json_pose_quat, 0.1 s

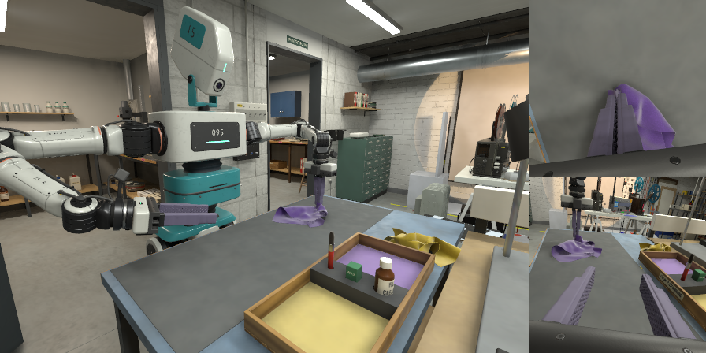R 364 -198 145, 31 94 -17, 95 -31 1, 64. L 338 363 40, 0 0 -100, 100 0 0, 2. Base. Camera 892 -532 364, -68 70 -20, 72 70 -1
{"right": {"position": [0.364, -0.198, 0.145], "rotation": [0.376, -0.619, -0.450, -0.522], "gripper": 0.064}, "left": {"position": [0.338, 0.363, 0.040], "rotation": [0.001, 0.707, 0.707, -0.002], "gripper": 0.002}, "base": [0.000, 0.000, 0.000]}

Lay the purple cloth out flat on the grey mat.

{"left": {"position": [0.339, 0.366, 0.030], "rotation": [0.001, 0.708, 0.707, -0.001], "gripper": 0.000}}
